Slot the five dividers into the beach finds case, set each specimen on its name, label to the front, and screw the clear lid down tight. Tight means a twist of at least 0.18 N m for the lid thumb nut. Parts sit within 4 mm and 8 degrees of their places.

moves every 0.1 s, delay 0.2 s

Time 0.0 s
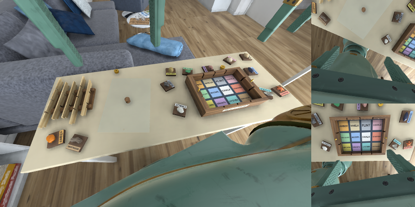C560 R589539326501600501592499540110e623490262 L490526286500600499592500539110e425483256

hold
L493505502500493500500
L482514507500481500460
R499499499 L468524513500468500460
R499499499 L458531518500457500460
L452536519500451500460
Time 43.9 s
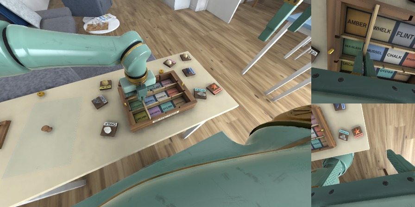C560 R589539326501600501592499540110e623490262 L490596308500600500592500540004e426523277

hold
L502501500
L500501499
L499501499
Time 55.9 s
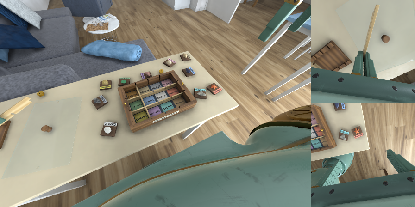C560 R589539326501600501592499540110e623489262 L383583282499600500581501442004e371532212

L567500518500533499500
L568500519500534499500
L567499519500533499500
L568499518500533499500
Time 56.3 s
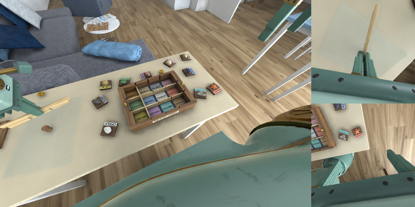C560 R589539326501600501592499540110e623490262 L411583290499600500545500411004e375531229

L568500518500533499500
L568500519500533499500
L567500519500533499500
L567500519500533499500
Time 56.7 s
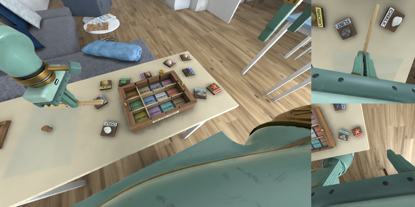C560 R589539326501600501592499540110e623490262 L439583297499600499498499400004e387530251

L568500518501533499500
L569499518501534499500
L568500519500533499500
L567501519500532499500
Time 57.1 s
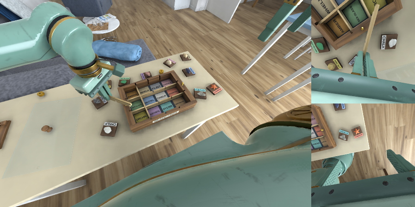C560 R589539326501600501592499540110e623489262 L467583304499600500452499412004e408527269

L563502517501530499500
L556503515501528499500
L544507511501523499500
L531511508500517499500
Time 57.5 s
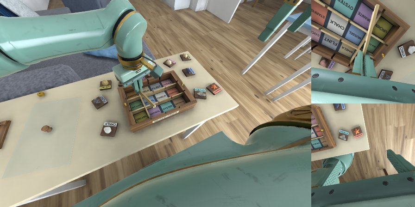C560 R589539326501600501592499540110e623489262 L494583311499600499418499442004e432525279

L517515505500509499500
L507516502
L501511500
hold
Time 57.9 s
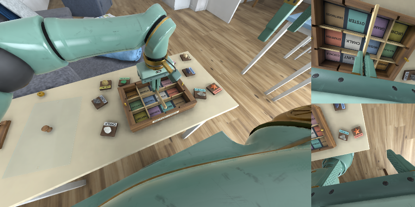C560 R589539326501600501592499540110e623490262 L505589314499600499408499460004e440529281

hold
hold
L498500499502500500500
L495501499504501500500
L496504499
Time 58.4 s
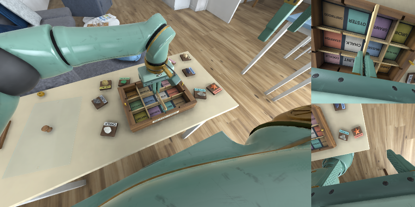C560 R589539326501600501592499540110e623490262 L505591314500600500408500460004e439529281

L499506499501500500500
L501504497
L502502495
L501503496499500499500
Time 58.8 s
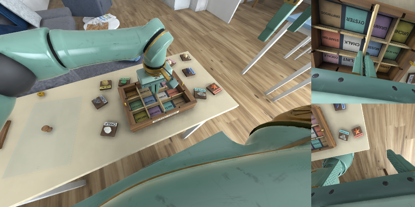C560 R589539326501600501592499540110e623490262 L504592314500600503408501460004e438530281

L501506499497500499500
L501508500
L501508501
L501505501
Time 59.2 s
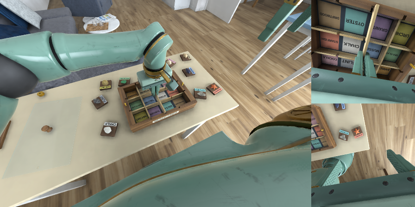C560 R589539326501600501592499540110e623490262 L504594313501600501408501460004e438532281

L502502501
L503502501
L504502501
L504502501
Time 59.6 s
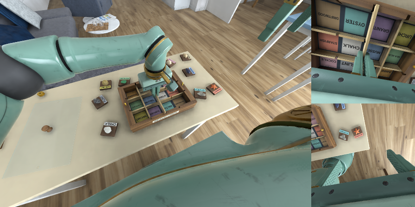C560 R589539326501600501592499540110e623490262 L505596314501600501408501460004e439533281

L503502501
L502501501
L500502500
L499502499
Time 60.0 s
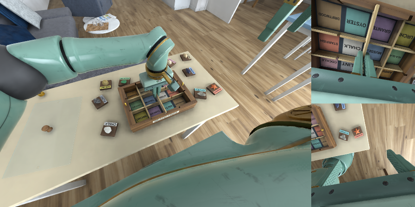C560 R589539326501600501592499540110e623490262 L506596314500600500408500460004e440533281

L498502499
L499501499
L501502500
L501502500
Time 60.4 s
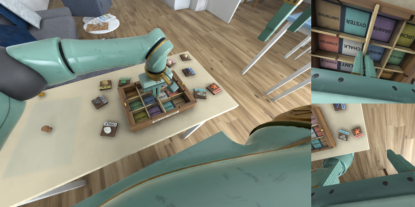C560 R589539326501600501592499540110e623490262 L505597314501600501408501460004e439534281

hold
hold
L499502501
L499504502
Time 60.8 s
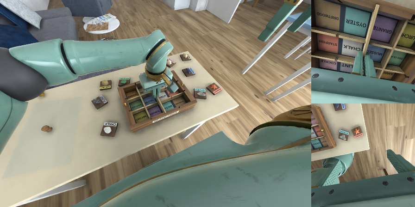C560 R589539326501600501592499540110e623490262 L505598314501600501408501460004e440534281

L499504501
L500502499
L501501498
L501501497
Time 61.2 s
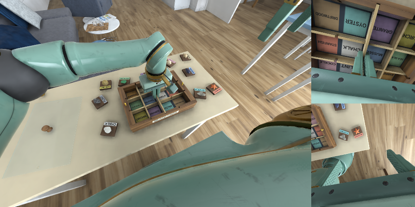C560 R589539326501600501592499540110e623490262 L505599314501600501408501460004e439535281

L500503499
L499505501
L499504502
L499501502
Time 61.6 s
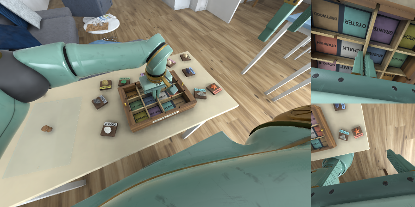C560 R589539326501600501592499540110e623490262 L505601314501600501408501460004e440536281

L500501500
L501502498
L501504498
L500505500
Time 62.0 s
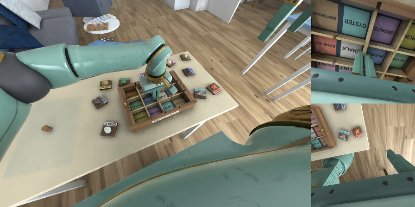C560 R589539326501600501592499540110e623490262 L505602314501600501408501460004e440536281

hold
hold
hold
L500503500500500500518
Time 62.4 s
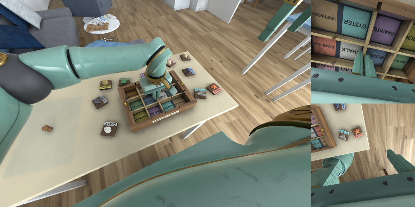C560 R589539326501600501592499540110e623490262 L505602314501600501408501460004e440537281

hold
hold
hold
L500490499
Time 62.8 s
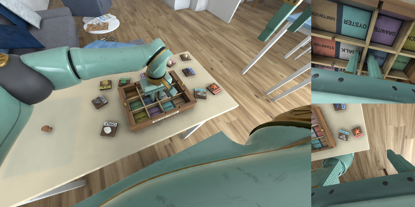C560 R589539326501600501592499540110e623490261 L505603314501600501408501460022e440537281

L500475500
L496464499500497500500
L490464496500490500500
L476469492500482500508
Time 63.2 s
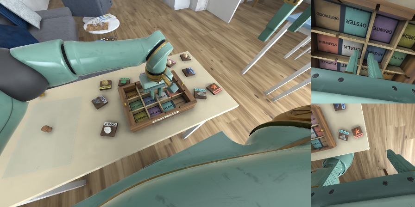C560 R589539326501600501592499540110e623490262 L505594314501600501409501459022e439532281

L456475486500475500500
L442482481499471499500
L435490478499469499500
L433497477499469500500
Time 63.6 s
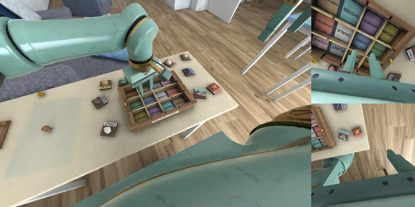C560 R589539326500600501592499540110e623490262 L488584309501600501427502431030e422526276

L432500477499469501500
L432500477499468501500
L432500477499468501500
L432501477499468500500
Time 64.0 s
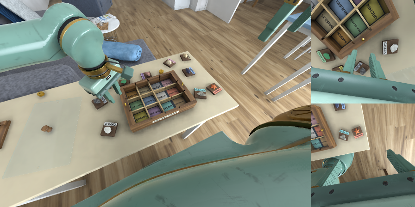C560 R589539326500600501592499540110e623490262 L460583300501600502465502406030e397528261

L433501477499469500500
L432500477499469501500
L432500477499469501500
L433501478499469500500
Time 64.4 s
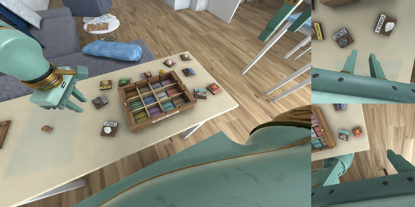C560 R589539326500600501592499540110e623490262 L431583291501600501510501401030e379530239

L432501478499468500500
L432500477499468501500
L432500477499469501500
L432501477499469501500
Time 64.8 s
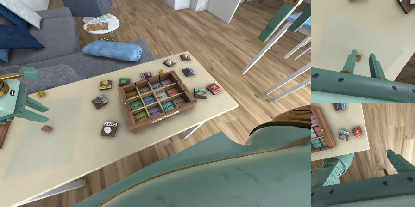C560 R589539326500600501592499540110e623490262 L403583282501600501553501415030e372532216

L432501477499468501500
L432500478500468501500
L432500478500468500500
L432501477499469500500
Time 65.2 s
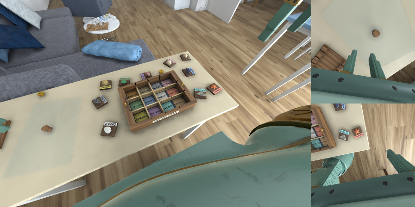C560 R589539326501600501592499540110e623490262 L375582274500600501585500448030e371533200

L431501477499469501500
L432502477500469501500
L433505478500469501500
L440510480499471501500
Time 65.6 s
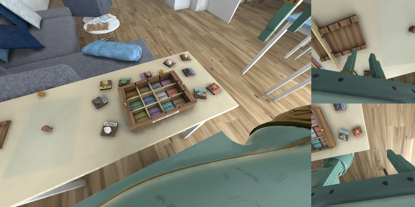C560 R589539326501600501592499540110e623490262 L346583265501600501600499490030e371534196

L451516484499476502500e499500513
L465519488500481502500
L479520492500486502500
L490517496500491501500
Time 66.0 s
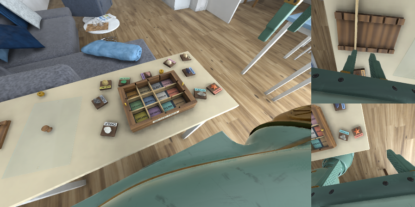C560 R589539326501600501592499540110e623489261 L326588258501600500597499526030e371534201

hold
L499502499
L500500499500499501500
hold
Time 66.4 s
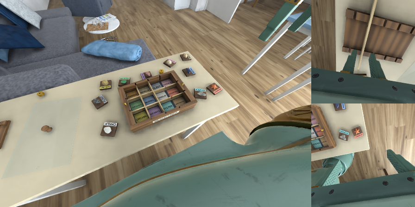C560 R589538326501600501592499540110e623489261 L323593258500600500594500533030e371536202

L500499500500500500500
L500499500
hold
L498503505
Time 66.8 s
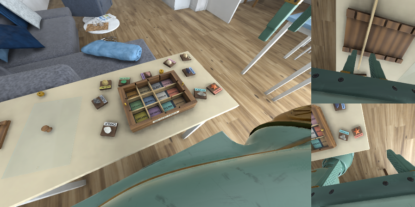C560 R589539326501600501592499540110e623489261 L323593258500600500594500534030e371536202

L493509516
L492515521499500500500
L495518515
L498516507
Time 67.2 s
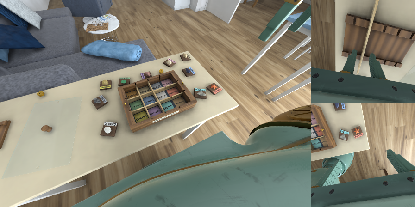C560 R589539326501600501592499540110e623489261 L321596263500600500594500534030e371537210

L499513501
L500509500
hold
L500500500
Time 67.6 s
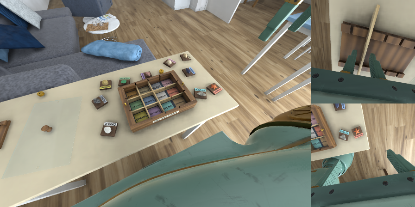C560 R589538326501600501592499540110e623489261 L321603265500600499594500534030e372540214

hold
hold
L500500500500501500470
hold
hold
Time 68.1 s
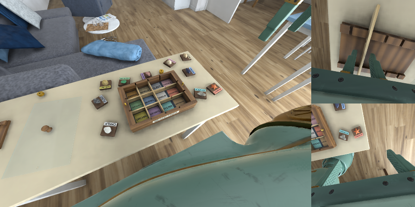C560 R589539326501600501592499540110e623489261 L321603265500600500594500534029e372540214

hold
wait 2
L500497499
L500492499
L500485499
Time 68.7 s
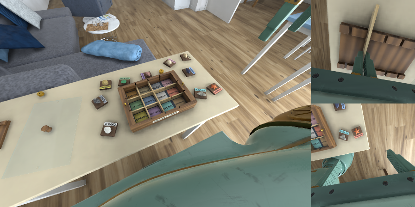C560 R589539326501600501592499540110e623489261 L321603265500600500594500533004e372540213

L501477500
L501479500
L501489500
hold
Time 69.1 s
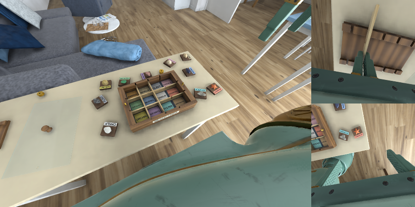C560 R589539326501600501592499540110e623489261 L321596265500600500594500533004e371537213

hold
hold
L500492500
L501484500500501500500
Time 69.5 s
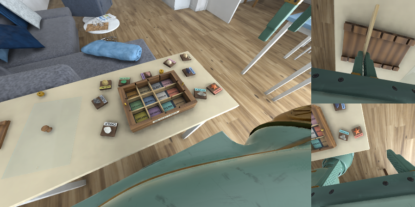C560 R589539326501600501592499540110e623489261 L321594265500600499594500533004e371537213

L510478503500507500500
L521477506500515500500
L538480512500523500500
L554486518500529499500
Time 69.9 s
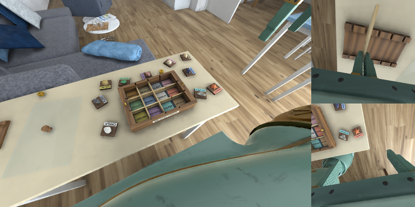C560 R589539326501600501592499540110e623489261 L323588266500600500596501527004e371533210

L563492521500532499500
L566496522500533499500
L567499522500534499500
L568500522500534498500
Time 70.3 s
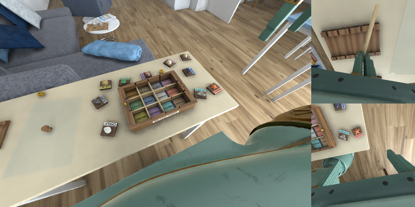C560 R589539326501600501592499540110e623489262 L346583273498600500599501485004e371532204

L568500522499534498500
L567500522500534499500e502494523
L567500522500534499500
L567499522500534499500
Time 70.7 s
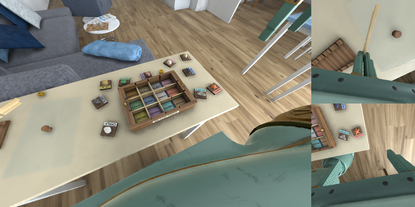C560 R589539326501600501592499540110e623489262 L374583282499600500580501440004e371532210

L567500522500534499500
L567500522500534499500
L568500522500534499500
L567500522500534499500
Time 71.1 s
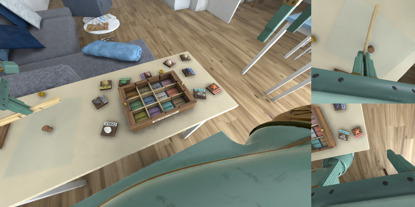C560 R589539326501600501592499540110e623490262 L401583291499600500542500409004e374531226

L567500522500534499500
L567500522500534499500
L567499522500533499500
L568499523500534499500
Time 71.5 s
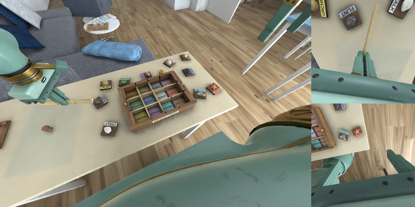C560 R589539326501600501592499540110e623490262 L429583300499600500494500400004e384529247

L567500523501534499500
L567500522501534499500
L566500522500533499500
L564500521500532499500
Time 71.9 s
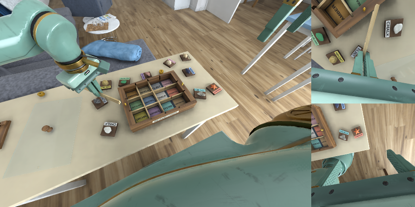C560 R589539326501600501592499540110e623490262 L457583309499600500447499415004e402527266

L556501518501528499500
L546502514501523499500
L534503511501517499500
L524504508501513500500
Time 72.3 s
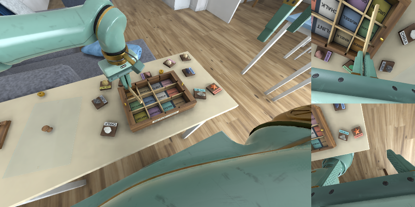C560 R589539326501600501592499540110e623490262 L482583316500600499416499445004e423526277

L514503504500507500500
hold
hold
hold
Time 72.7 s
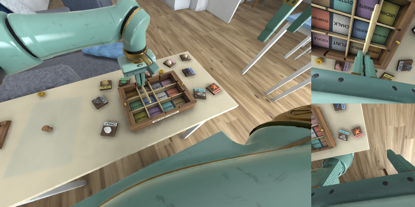C560 R589539326501600501592499540110e623490262 L490585319499600500409499458004e430526279

hold
B500499500
B498494499
B495486499
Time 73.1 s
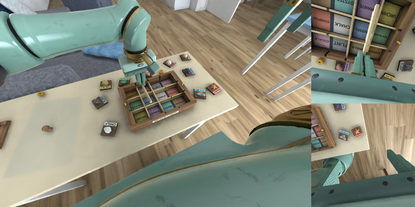C560 R589539326501600501592499540110e623490262 L490585319500600500409500458004e430526279

L502499500 B491477498
B488469497
B486465497
B485464497
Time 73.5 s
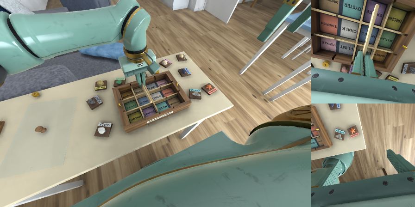C560 R589539326501600501592499540110e623490262 L491585319500600500409500458004e430526279

B486466497
B489471497
B492480498
B496490499
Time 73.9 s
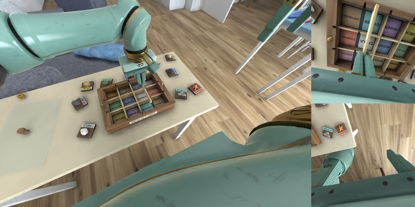C560 R588539326500600501592499540110e622490262 L490585319500600500409499458004e429526279

hold
hold
hold
hold
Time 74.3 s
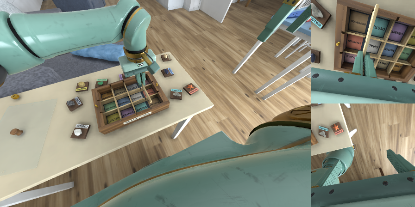C560 R589539326501600501592499540110e623490262 L491585319500600500409500458004e430526279

L500507499
L500514499500501500500
L500515499
L500511499
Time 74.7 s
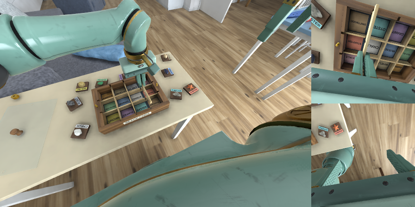C560 R589539326501600501592499540110e623490262 L491588319500600499409500459004e430528279

L500506499501500500500
hold
hold
hold
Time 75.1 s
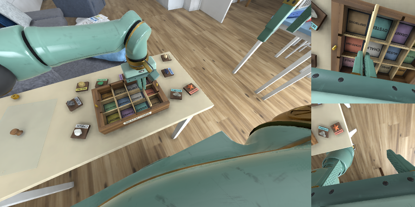C560 R589539326501600501592499540110e623490262 L491591319500600500409500459004e430530279

hold
hold
L499500499
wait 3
L498499499502500501500
L495500499503500501500
L496503500
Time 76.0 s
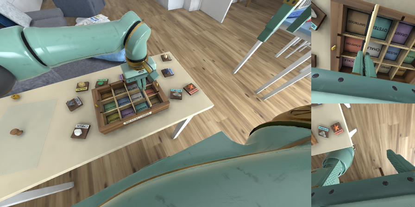C560 R589539326501600501592499540110e623490262 L490591319500600500409500459004e429530279

L498506500501500500500
L501505497
L502502495
L502503496498500499500
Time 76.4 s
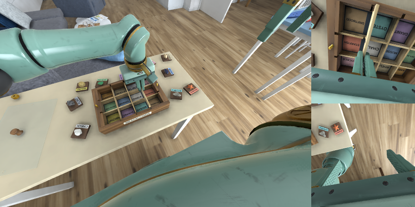C560 R589539326501600501592499540110e623490262 L489593319499600503409500459004e428531279

L502506498496500499500
L502508499497500499500
L501508499
L501506499
